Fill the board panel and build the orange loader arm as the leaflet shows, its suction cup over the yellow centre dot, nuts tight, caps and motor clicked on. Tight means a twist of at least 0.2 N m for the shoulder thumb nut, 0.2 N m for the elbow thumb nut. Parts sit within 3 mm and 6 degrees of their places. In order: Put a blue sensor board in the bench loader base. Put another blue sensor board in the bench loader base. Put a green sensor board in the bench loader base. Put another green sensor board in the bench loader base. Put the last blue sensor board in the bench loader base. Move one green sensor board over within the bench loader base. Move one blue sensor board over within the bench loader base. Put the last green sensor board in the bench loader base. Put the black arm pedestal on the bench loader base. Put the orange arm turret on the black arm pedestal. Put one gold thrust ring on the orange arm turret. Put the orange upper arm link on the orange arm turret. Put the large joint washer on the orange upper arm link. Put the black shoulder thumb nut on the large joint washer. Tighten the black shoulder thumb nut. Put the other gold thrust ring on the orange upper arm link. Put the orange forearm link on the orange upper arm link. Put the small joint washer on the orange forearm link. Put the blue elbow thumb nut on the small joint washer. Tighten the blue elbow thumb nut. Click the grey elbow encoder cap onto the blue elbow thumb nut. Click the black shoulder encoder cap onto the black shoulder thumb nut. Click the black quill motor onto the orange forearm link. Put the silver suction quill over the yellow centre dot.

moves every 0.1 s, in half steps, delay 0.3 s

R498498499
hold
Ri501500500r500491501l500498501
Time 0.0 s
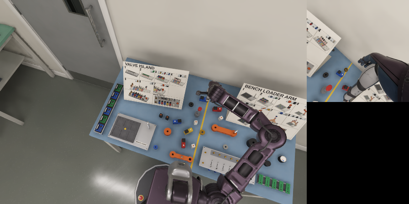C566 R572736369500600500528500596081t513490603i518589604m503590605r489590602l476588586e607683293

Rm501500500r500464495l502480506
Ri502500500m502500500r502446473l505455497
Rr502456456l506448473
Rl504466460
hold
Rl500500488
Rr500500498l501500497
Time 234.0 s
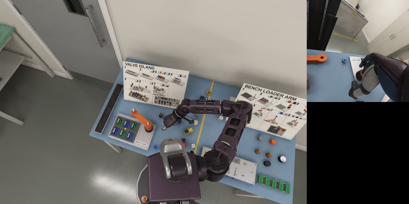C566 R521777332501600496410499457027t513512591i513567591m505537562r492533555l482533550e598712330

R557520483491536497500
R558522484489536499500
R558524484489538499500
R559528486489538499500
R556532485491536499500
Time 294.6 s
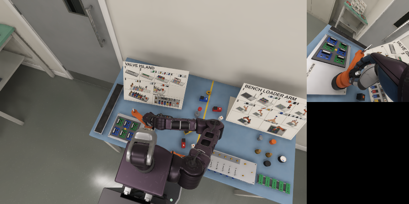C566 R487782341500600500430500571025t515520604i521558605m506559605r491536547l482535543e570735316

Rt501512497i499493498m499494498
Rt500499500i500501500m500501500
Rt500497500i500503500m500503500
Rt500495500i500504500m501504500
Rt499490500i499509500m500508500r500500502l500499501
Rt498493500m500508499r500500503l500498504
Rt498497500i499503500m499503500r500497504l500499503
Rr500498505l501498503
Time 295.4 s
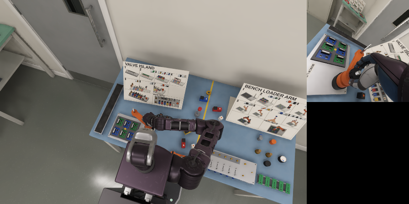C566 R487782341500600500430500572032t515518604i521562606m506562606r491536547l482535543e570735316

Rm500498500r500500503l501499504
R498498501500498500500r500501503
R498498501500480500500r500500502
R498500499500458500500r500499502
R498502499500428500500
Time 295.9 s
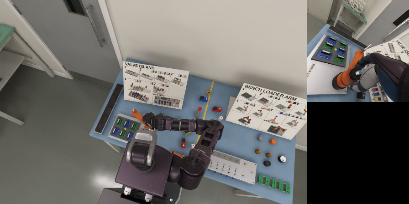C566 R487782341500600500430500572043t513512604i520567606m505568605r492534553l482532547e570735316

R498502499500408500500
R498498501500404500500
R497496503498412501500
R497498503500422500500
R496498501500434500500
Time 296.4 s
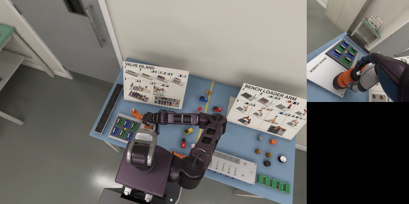C566 R487782340501600500403501524043t513512604i520567606m506567605r492534555l482532550e571718325

R498498499498448501500
R498498499499472502500
hold
hold
Rt500503500i500496500m500497500
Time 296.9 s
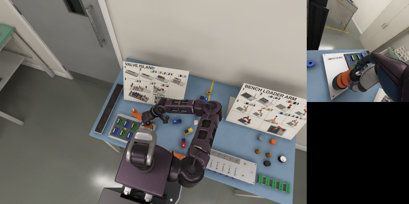C566 R486782341500600500406500467043t513512604i520567606m506567605r492534555l482532550e565713330

Rt500505500i500495500m500495500
Ri500495500
Rt500504500i500494500m500495500
Rt500504500i500494500m500495500
Ri500494500m500495500
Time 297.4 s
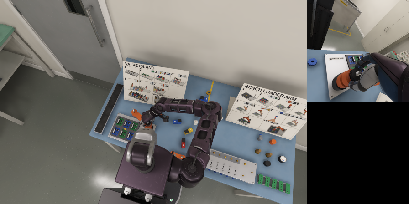C566 R486782341500600500406500466036t513515604i520563606m506564605r492534555l482532550e565713330

Rt500504500i500499500m499500500
Rt500511498i499493498m499495498
Rt502526492i498486496m499488495r500500498l500501498
Rt504537484i498479493m500481492l501500498
Ri498479492r500500497l501500498
R498500499500508500500t504537483i497478492m499480492l501500498
R498500499500516500500r500500498
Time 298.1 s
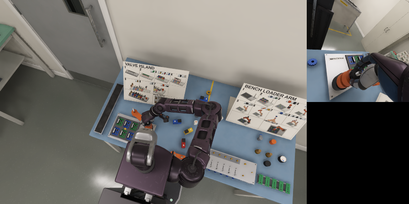C566 R486782341500600500406500466026t513520604i520558606m505559605r492534554l482533548e565713330

R499498498500522500500r500500498l500500498
R498500501500524500500
R498500501499524498500r500500498l500500498
R498498501500524500500
R498500501500526500500r500500498e504488501
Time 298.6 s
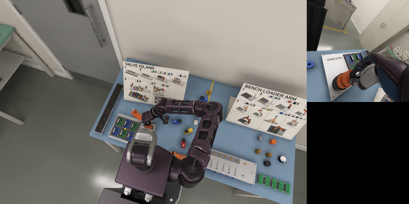C566 R486782340500600500403500477025t513520604i519558605m503558605r492534551l483533546e566712330

R500500500500526500500
R500500500502524499500
R500500500500524500500
R501500502500524500500
R501500502500524500500t502537483r500501499l500501499
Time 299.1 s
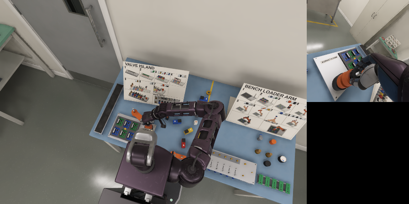C566 R486782340500600500400500499025t513520604i519558605m503558605r492533549l482533544e567710330

R501500502500524500500
R500500500499526498500
R501500502501526498500
R501500502502524499500
R501500502500524500500r500501499l500501500
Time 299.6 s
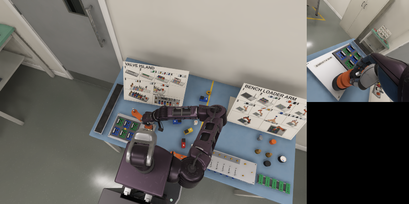C566 R486782340500600500402500520025t513520604i519558606m503558605r492534548l482534543e571714327

R501500502500524500500
R502500501500524500500
R502500501500524500500
R502500501499526498500
R502500501501524498500
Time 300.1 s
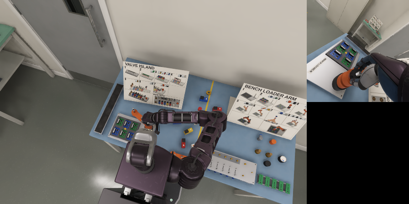C566 R486782340500600500409500541025t512520604i519558606m503559605r492535547l482535543e572722322

R502500501501524498500
R502500501500524500500
R502500501500526500500e496516493
R502500501500526500500
R502500501499524498500t502536483r499501500
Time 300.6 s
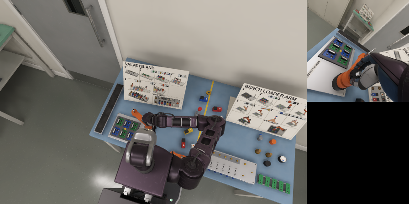C566 R486782340500600500421500561025t512520604i519558606m503559605r492535547l482535543e572730318

R504500501499524498500
R504500501499516498500
hold
hold
R500500500500500500500
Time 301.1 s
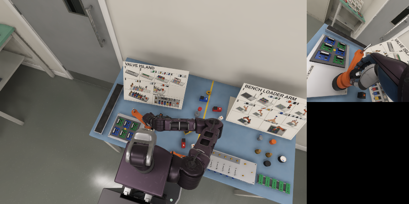C566 R486782340500600500435500576025t512520604i519558606m503559605r491536547l482535543e570734317

hold
hold
hold
R498500501500500500500
hold
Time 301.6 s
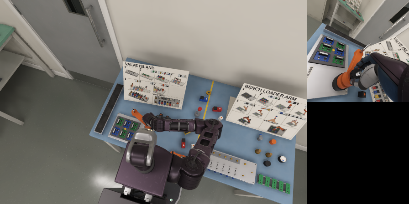C566 R486782340499600500435499576025t512520604i519557605m503559605r491536547l482535543e569735317

R500500500
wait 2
Rt501522493i499488497m501488496
Rt500502500i500499500m500499500
Rt500498500i500502500m500502500
Rt500496500i500504500m499504500
Rt500491499i500508499m500509499r500500501l500500501
Ri500509499m501509499
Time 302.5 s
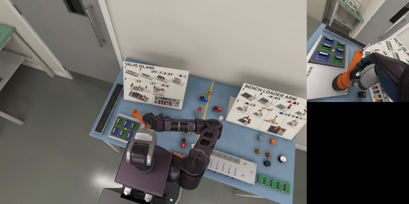C566 R486782341499600500435499576028t512519605i519558606m504559606r491536547l482535543e569735316

Rt501495500i501505500m502504500r500498505l500498504
Rt501500500r500499503l500499503
Rm501498500
R502498499499500498500i500499500r501499503l501499503
R502498499501490498500m500499500
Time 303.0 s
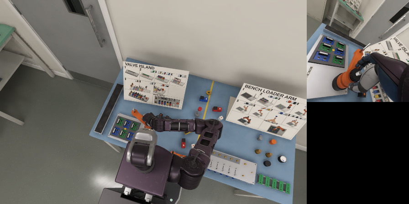C566 R486782341499600500435499576045t512510604i519568605m505568605r491535550l481534546e569735316

R500500500501472498500r500499503
R500502500499446498500l500500501
R498502499498420499500r500500501e514418540
R498498499498412501500r500500501
R496498501501426502500
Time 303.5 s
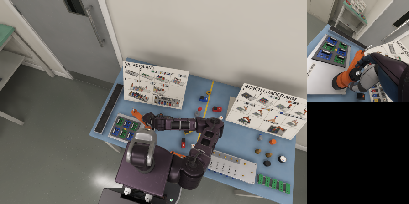C566 R487782340501600500422500562043t513512604i520567605m505567605r492533554l482532549e571730318

R499498502501452502500
R498498501500478500500
hold
hold
hold
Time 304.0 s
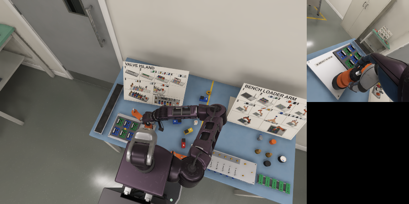C566 R487782341500600501401500514043t513512604i520567605m505567605r492533555l482533550e570712328

Rt500505501i500495500m500495500
hold
Rt500505500i500495500m500495500
Rt500505500i500494500m500495500
Rt500505500m500495500
Rt500504500i500499500m501500500
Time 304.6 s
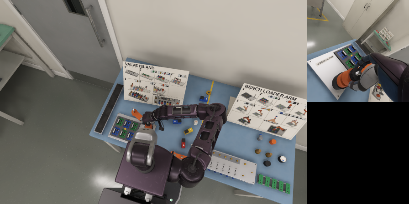C566 R487782341500600500401500513035t513515605i520563606m505562605r492533555l482533550e570712328

Rt500505499i500496499m500497499
Rt502520494i499488497m500490496r500501498l500501499
Rt503532487i498481494m499482493r500500497l501500498
Rt504536483i497478492m499480491
R498498499500504500500t505536483i497478493m499479492r500500498l501500498
R498498501500512500500r500500498l501500498
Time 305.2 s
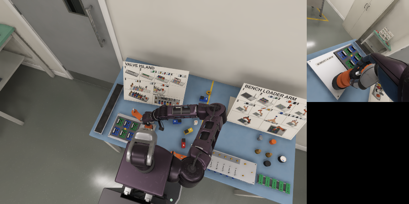C566 R487782341500600500401500513028t513520604i520560606m505560605r492534555l482533549e570712328

R498498501500520500500r500500498
R498500501500524500500r500500498l500500498
R499500498500524500500
R500500500500524500500t505536482r500500498l500500498
R498500501500522500500
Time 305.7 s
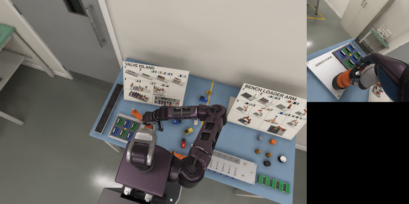C566 R487782341500600500402500520025t512521604i522558606m504559605r492533551l483533546e571715326

R500500500500524500500
R500500500500524500500
R500500500500524500500t505536483i495479492m501480491r500501499l500501499
R500500500501522498500e498518492
R500500500499522498500
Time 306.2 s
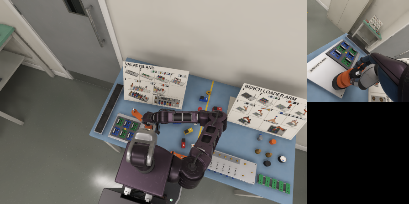C566 R487782341500600500409500543024t512522604i522558606m503559606r492533549l482533544e573724321

R500500500500524500500
R500500500500524500500i497478492r499501499l500501500
R500500500500524500500
R500500500499524498500
R499500498499518498500
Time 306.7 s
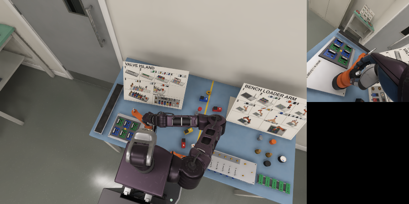C566 R486782341500600500419500558025t513521604i520559606m505559606r492534548l482534543e572728319

R500500500500510500500
hold
hold
Rt505530488i496482494m499483493r500501500
Rt502512497i498493498m500493498
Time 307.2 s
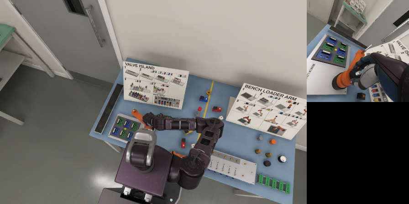C566 R486782341500600500430500571025t512521604i522558606m505559606r491535547l482535543e571733317

Rt500499500i500501500m500501500r500499500
Rt500497500i500503500m500503500r500499500
Rt500496500i500505500m500505500
Rt500490499i499509499m500509499r500500502l500499503
Rt500492500i499508499m500507499r500499505
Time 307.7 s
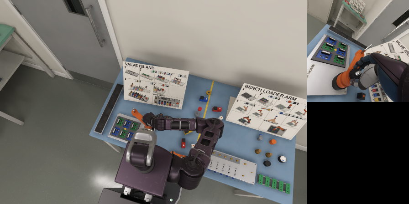C566 R487782341500600500430500571030t512519604i522560606m505561606r491535547l482535543e571733317

Rt500496500i498503500m500502500r500500504
Rr500500502l501498503
Ri499498500m500498500r500500502l501499503
R498500499500498500500
R498498499500488500500r500500502
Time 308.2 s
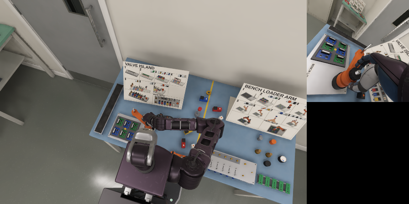C566 R487782341500600500430500571044t512511604i520568605m505568605r492534552l482533547e571733317

R498500499499472498500r500500502l500500501
R498500499499452498500l500500501e509452524
R498500499500440500500
R498498501500444500500r500500501
R498498501500456500500
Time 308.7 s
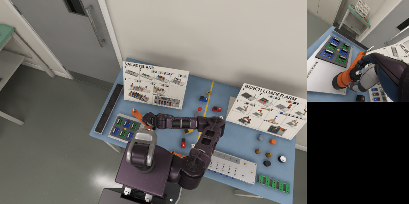C566 R487782340501600500418501557043t512512604i520567605m505567605r492534555l482533549e572728319

R498498501500476500500
hold
hold
R498500499t500505500i500496500m500495500
Ri500495500
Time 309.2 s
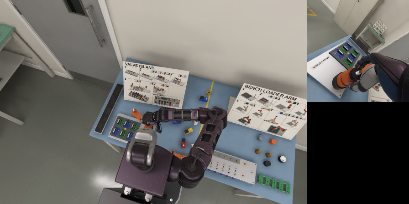C566 R487782341500600500404500529043t512512604i520567605m505567605r492534555l482533550e572718325

Rm500495500
Rt500504500i500496500m500495500
Rt500504500i500496500m500495500
Ri500498500m500501500
Rt500504500i500501500m500501500
Rt501505499i499497500m500496499
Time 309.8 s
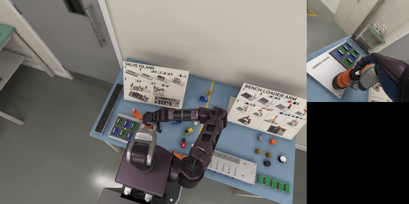C566 R487782341500600500404500529032t512517604i520562605m505561605r492534555l482533550e572718325

R498500499500498500500t502519495i499489498m500488497r500500498l500500499
Rt504531487i498481495m500481493l501500498
R498500499500500500500t504535483i498479493m499480491r500500497
R499500498500510500500t505536483i497479493m499480491l501500498
R499500498500518500500m499480492r500500498l501500498
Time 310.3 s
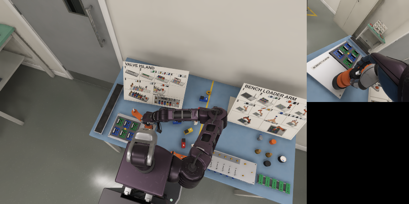C566 R487782341500600500404500528027t512520604i520560605m505560605r492534555l482533549e572718325

R498500499500522500500r500500498l500500498e503520489
R500500500500522500500r500500498l500500498
R500500500500524500500
R500500500500524500500r500500498l500500498
R500500500500524500500
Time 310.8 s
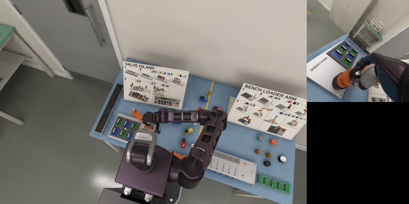C566 R487782340500600500408500539026t510521604i520559605m505560605r492534551l483533546e572722322

R500500500500524500500
R500500500501524498500m500479491r500501498l500501499
R500500500501524498500
R500500500500524500500
R500500500500524500500t509536483r500501499l500501499
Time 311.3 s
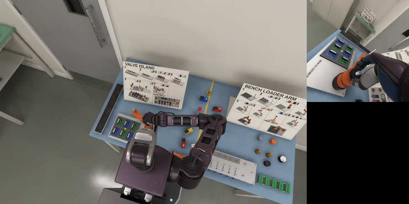C566 R487782340500600500418500557025t510522604i520559605m505560605r492534549l482533544e572728319

R500500500500524500500
R500500500500522500500
R502500499500516500500t511536483r499501499l500501500
hold
hold
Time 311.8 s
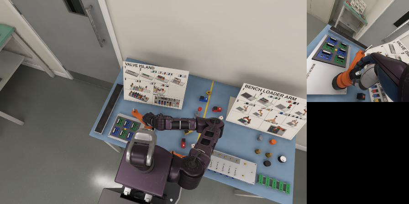C566 R486782340500600500430500572025t509522604i520559605m507560605r492535547l482534543e571733317

hold
Rt506522493i498489497m498487496
Rt500502500i500499500m500499500
Rt500498500i500502500m500502500
R500500500t500496500i500504500m501503500
Rt501490499i499508499m500508499r500500501l500500501
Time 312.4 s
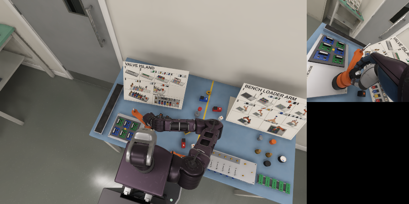C566 R487782341500600500435500576026t510521604i521559605m507560606r491536547l481535543e570735316

Rt502491500i499509500m499508499r500499503l500499502
Rt502494500i499504500m498503499r500498506l501498505
Rt501499500i500499500m498499500r500500504l501499503
Rt501501500i500497500m499497500r500500502l501499504
Rr500500502l500499503
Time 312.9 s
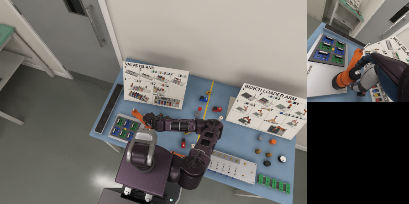C566 R487782341500600500435500576045t511512604i520569605m507569605r491535549l481535544e570735316

R498500499500492500500
R498500499500474500500e510472514
R498500501499452498500r500500502
R498500501499430498500l501500501
R498500501500424500500
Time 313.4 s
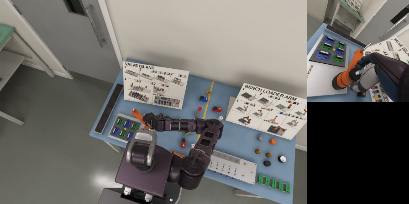C566 R487782340500600500430500571042t512512604i520567605m505567605r491534553l482533549e571732317

R498498501501434502500
R498498501500456500500
hold
R497500497498494501500
hold
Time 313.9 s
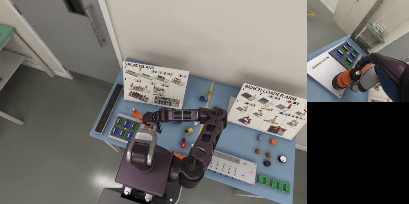C566 R487782341500600501404500527042t513512604i520567605m505567605r491534555l482533550e572718324

hold
Rt500504500i500495500m500496500
Rt500505500m500495500
Ri500495500m500495500
Rt500504500i500495500m500495500
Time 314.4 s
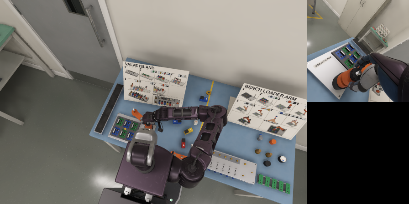C566 R487782340500600500402500521042t513512604i520567605m505567605r491534555l482533550e571715326

Ri500495500m500500501
Rt500503501i499500500m500501500
Rt500503501
Rt500499500i500498499m500498499
Rt501512497i499490498m500492498r500500499l500500499
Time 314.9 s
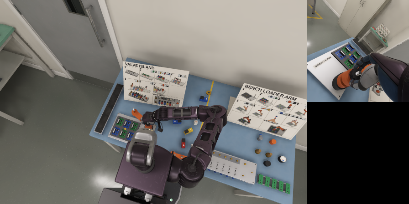C566 R487782341500600500402500522031t513518604i520561606m505562606r491534555l482533550e571715326

Rt502526490i499483496m499485495r500500498l500500498
Rt504537483i498478493m499480492
R500498500500508500500r500500498l501500498
R499498502500518500500t502529488i497483495m500484494r500500498l501501498
R499498502502522499500t502524491i496486496m500486495r500500498
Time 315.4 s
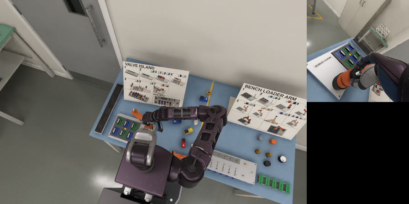C566 R487782340500600500402500522026t513521604i520559605m505560605r491534554l482533549e571715326

R498498501502524499500t503528488i496484495m500484494r500500498l500500498
R501498502502524499500t505532486i496482494m500482493r500500498l500500498
R501498502500524500500t506535483i497480493m499480492r500500498
R501498504500524500500t507535483r500501498l500500498
R501498504500524500500t508535483r500501498
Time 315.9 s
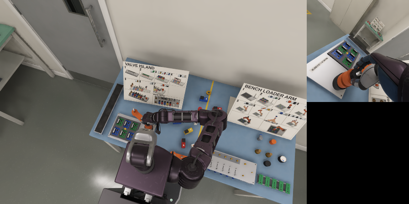C566 R486782340500600500407500537026t511521604i521558605m505561605r491534551l482533546e572720323

R501498504502518499500t510535483r500501498l500501498
R502498506502514499500e499504498
R502498506500510500500
R501498504499510498500
R501500504499510498500
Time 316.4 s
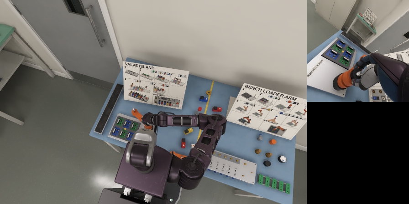C566 R486782340500600500415500552025t509522604i521558605m505561605r492535548l482534543e572726320

R503498503502508499500
R504498505502508499500
R504500505500510500500t510535483i496480493m500479491r500501499l500501500
R504500505500510500500
R503500503499510498500
